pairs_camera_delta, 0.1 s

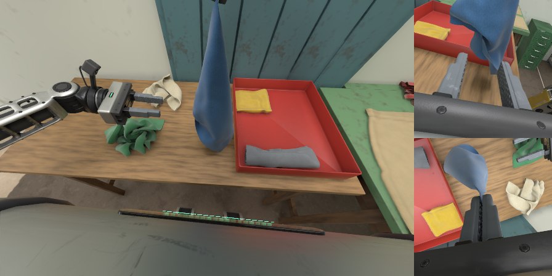R 17 -202 187, -20 51 84, -97 -19 -13, 2. L -138 -87 381, 98 7 16, 3 85 -53, 40. Base. Head 5 58. Camera 1269, 0 -53 -85

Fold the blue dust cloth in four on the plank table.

R: position x=+1 y=+1 z=-3 rotation rx=+1.5 ry=-4.8 rz=-7.6 grip=+1 | base forward=+0 left=+0 turn_left=+0.0
